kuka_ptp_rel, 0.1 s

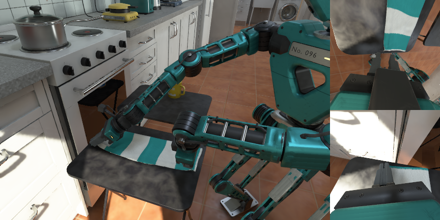R joints 73 18 -114 34 42 -34 -96, 730 -327 613, 70 -34 -62, -40 -91 4, 2. L joints 76 8 -88 60 102 -79 5, 476 -38 673, -28 -30 -91, -64 -65 41, 26. Torso joints 10. Camera 756 357 1160, -37 -76 -53, -90 43 1

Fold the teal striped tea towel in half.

R: PTP_REL {A1 1.61, A2 1.89, A3 0.03, A4 3.80, A5 -0.08, A6 -2.27, A7 0.21}
R: GRIP(0.3)
